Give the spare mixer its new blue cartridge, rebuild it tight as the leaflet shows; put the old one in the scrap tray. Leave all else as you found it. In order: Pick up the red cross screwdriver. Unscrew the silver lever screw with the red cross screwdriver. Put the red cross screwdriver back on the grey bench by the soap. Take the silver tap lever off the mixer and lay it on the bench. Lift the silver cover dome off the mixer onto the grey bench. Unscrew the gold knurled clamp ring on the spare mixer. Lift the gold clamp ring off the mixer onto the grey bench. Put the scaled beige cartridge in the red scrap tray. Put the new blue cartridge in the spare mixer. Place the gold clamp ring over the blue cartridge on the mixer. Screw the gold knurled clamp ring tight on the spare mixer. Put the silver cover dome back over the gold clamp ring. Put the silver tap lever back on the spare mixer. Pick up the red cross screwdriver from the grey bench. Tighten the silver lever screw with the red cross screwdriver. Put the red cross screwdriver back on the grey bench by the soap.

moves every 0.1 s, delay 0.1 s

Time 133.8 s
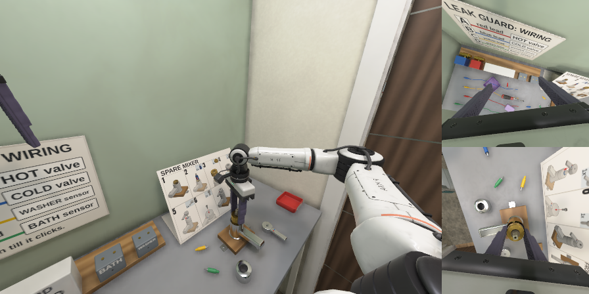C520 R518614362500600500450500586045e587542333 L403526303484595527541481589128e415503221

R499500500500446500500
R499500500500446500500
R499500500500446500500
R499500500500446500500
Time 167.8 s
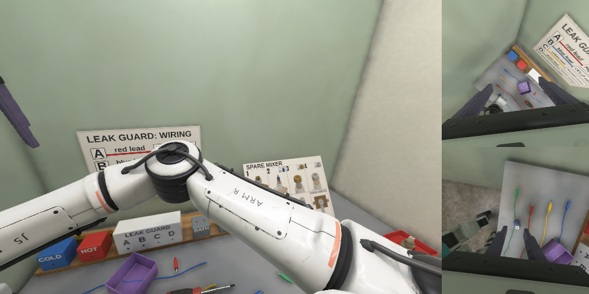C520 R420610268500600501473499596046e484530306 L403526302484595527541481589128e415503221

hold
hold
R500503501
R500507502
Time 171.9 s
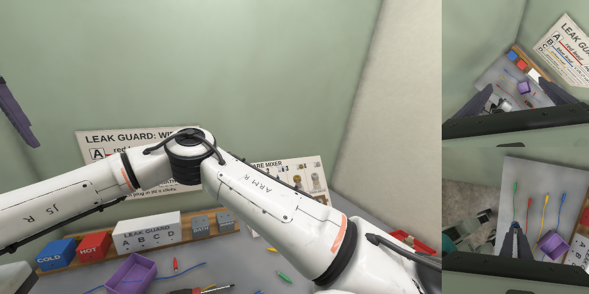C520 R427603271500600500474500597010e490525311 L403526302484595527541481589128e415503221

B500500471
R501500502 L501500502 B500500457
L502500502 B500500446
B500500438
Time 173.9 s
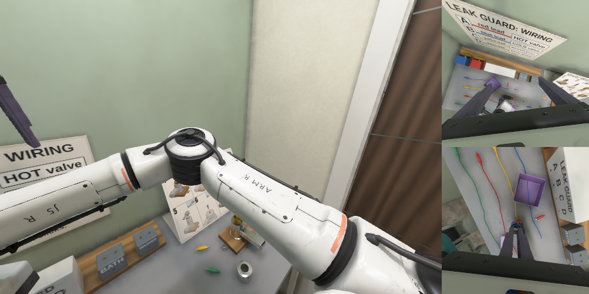C520 R427603271500600500474500597010e490525311 L403526303484595527541481589128e415503221

R509499509500494500500
R516497516500490500500
R523497523500485500500
R530497529500481499500
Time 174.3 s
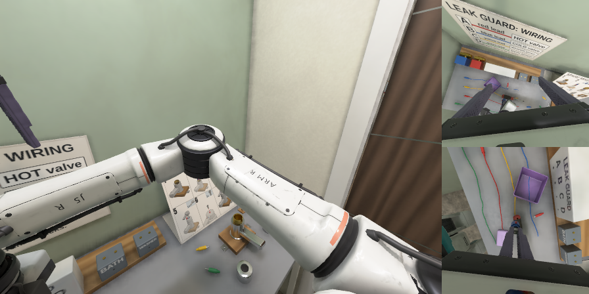C520 R432603277499600500463499593010e494525316 L403526303484595527541481589128e415503221

R534496533500478499500
R536496535500477499500
R536497536500478499500
R537496535500478499500
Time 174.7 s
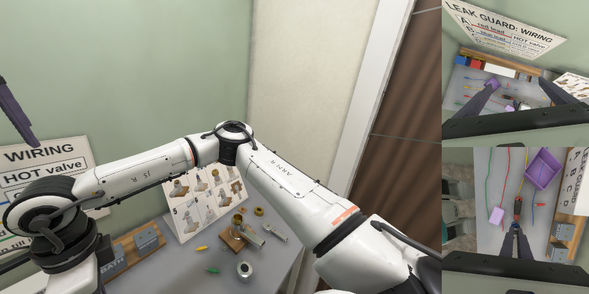C520 R449601293499600500431499572010e514525332 L403526303484595527541481589128e415503221

R537495534500477499500e545501519
R536495535500477499500e545501516
R536495536500478499500e545504513
R536496536500478499500e546506510
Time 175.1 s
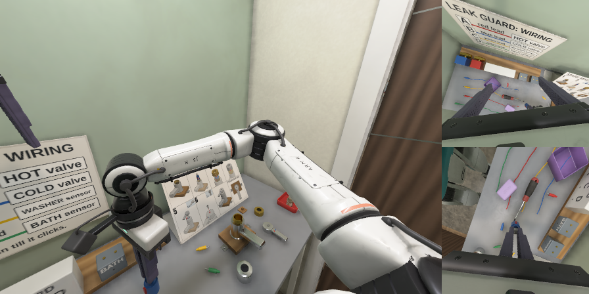C520 R463599307499600499412499548010e529526338 L403526303484595527541481589128e415503221

R536496536501477499500
R536495535501477499500
R535495534500477499500
R536495533500477499500
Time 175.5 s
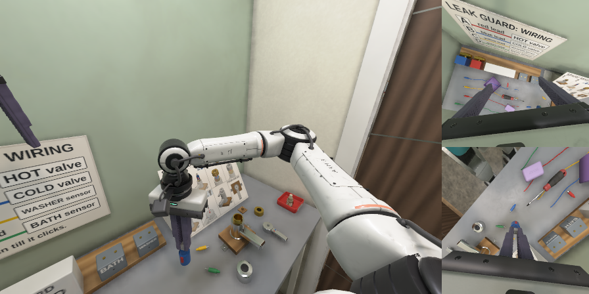C520 R481597325499600499401499510010e555531342 L403526303484595527541481589128e415503221

R537496533500477499500
R537496533501477500500e538507493
R536496535501478500500e535506491
R535496535500477499500e530507491
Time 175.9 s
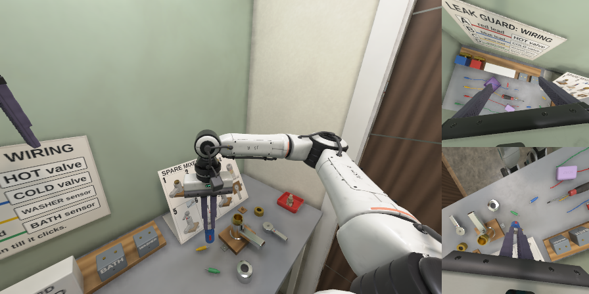C520 R498595340499600499403499476010e573535339 L403526303484595527541481589128e415503221

R534496535500477499500e526508491
R533496534501478499500e524507491
R532498532501479499500e520507492
R527501527501482500500e515505493
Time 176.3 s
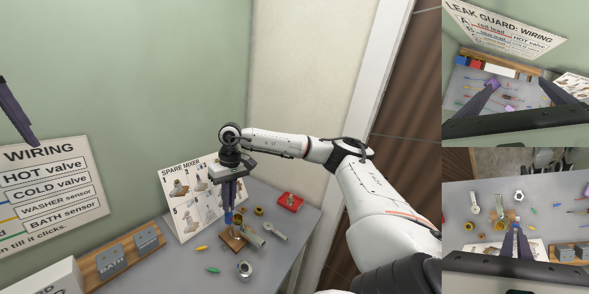C520 R511593354500600499415499448010e582537336 L403526303484595527541481589128e416503221

R521504521501486500500
R513507514501491499500
R506509506500496499500
R502508502
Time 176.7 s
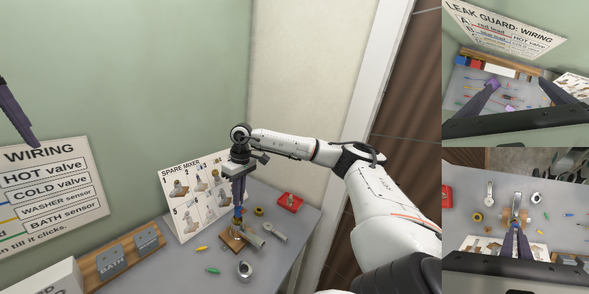C520 R519597362500600499426500433010e587540333 L403526303484595527541481589128e415503221

R501505501
hold
hold
R499500500500499500500
hold
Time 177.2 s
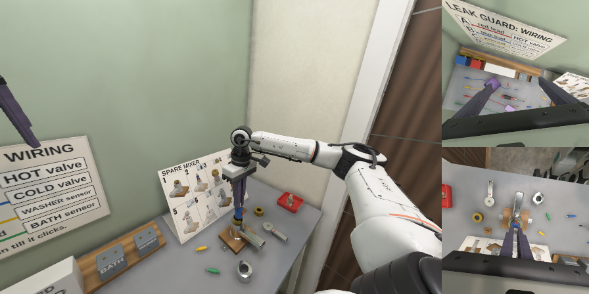C520 R519598362500600499426500433010e587540333 L403526303484595527541481589128e415503221

R500500500
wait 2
R499500500
hold
R499501501500501500500
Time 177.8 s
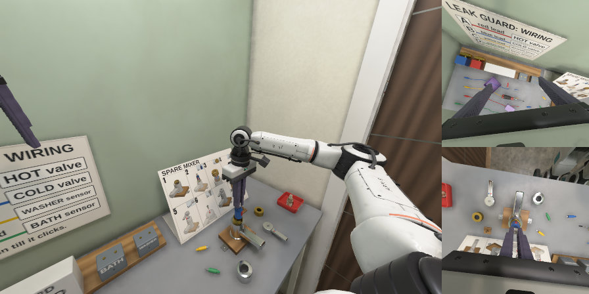C520 R519598362500600499426500432010e587540333 L403526303484595527541481589128e415503221

R499501501
hold
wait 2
R499500501
R499501501
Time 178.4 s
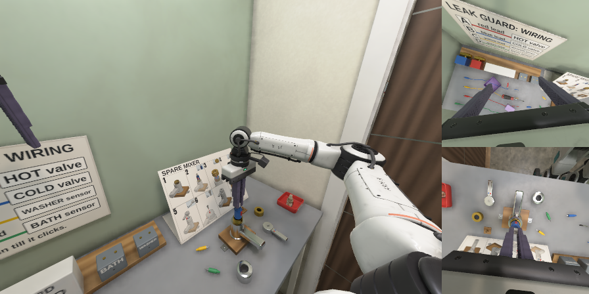C520 R519598362500600499426500433010e587540333 L403526303484595527541481589128e415503221

R499503501
R500505501
R500505501
R500506500
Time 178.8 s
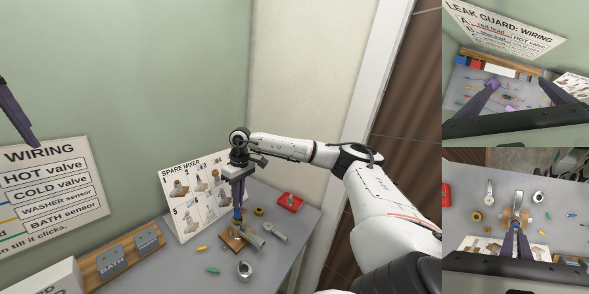C520 R518599363500600499426500433010e586540334 L403526303484595527541481589128e415503221

hold
hold
R500505501
R501503501
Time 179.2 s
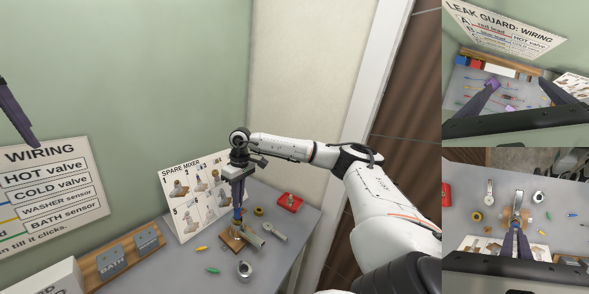C520 R518599363500600500426500433010e587541334 L403526303484595527541481589128e415503221

R500501500
R500498500
R500497500
R500496500
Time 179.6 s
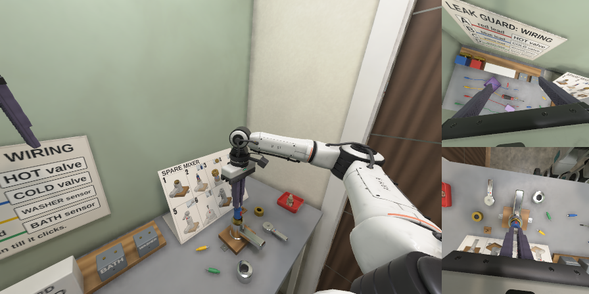C520 R519598363500600499426500433010e587540333 L403526303484595527541481589128e415503221

hold
hold
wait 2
R500501499
R501501499
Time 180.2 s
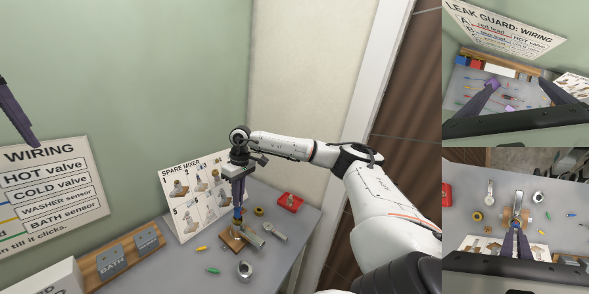C520 R519598363500600499426500433010e587540333 L403526303484595527541481589128e415503221

R501501499
hold
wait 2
R501500499
R501501499
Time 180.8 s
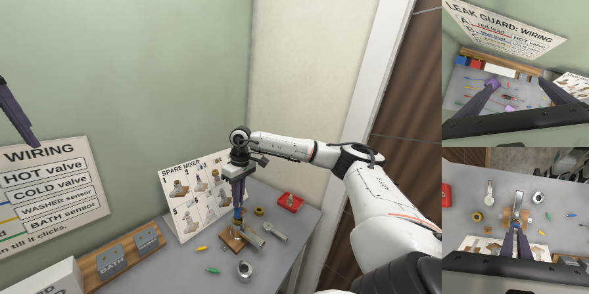C520 R519598362500600499426500433010e587540333 L403526303484595527541481589128e415503221

R501503499
R501505499
R500505500
R500504500
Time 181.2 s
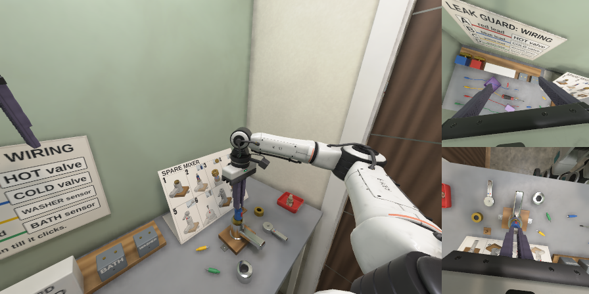C520 R519599362500600500426500433010e587541333 L403526303484595527541481589128e415503221

R500502500
hold
hold
R500502500
R500505500
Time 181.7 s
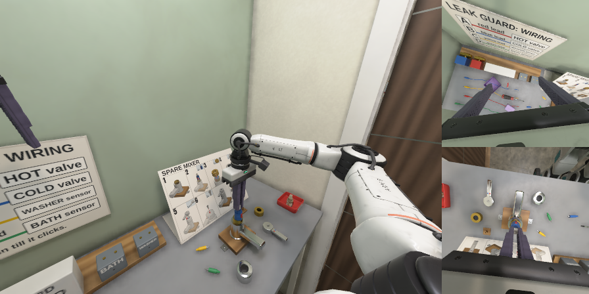C520 R519601362500600500426500433010e587541333 L403526303484595527541481589128e415503221

R500509500
R500512500
R500511500
R500509500
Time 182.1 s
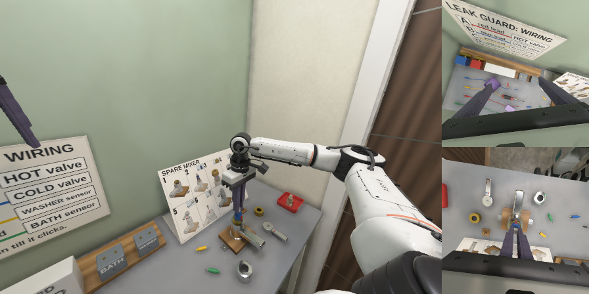C520 R519604362500600500426500433010e588542333 L403526303484595527541481589128e415503221

R500507500
R500505500
hold
hold
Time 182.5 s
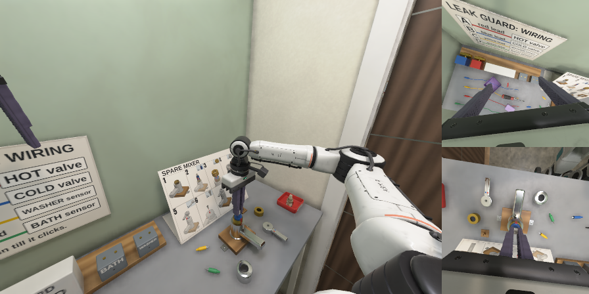C520 R519607363500600500426500433010e588542333 L403526303484595527541481589128e415503221

R500505500500499500540
R500505500500499500540
R500505500500500500540
R500505500500500500540
R500500500500500500536
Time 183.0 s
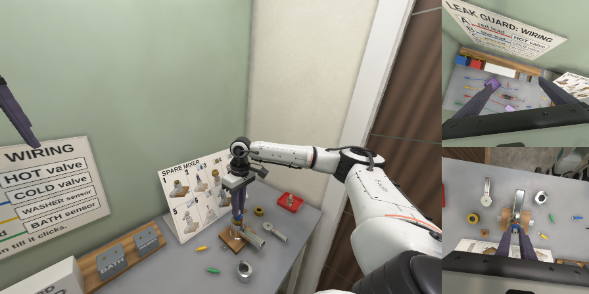C520 R519608362500600500426500432031e588542333 L403526303484595527541481589128e415503221

hold
hold
hold
hold
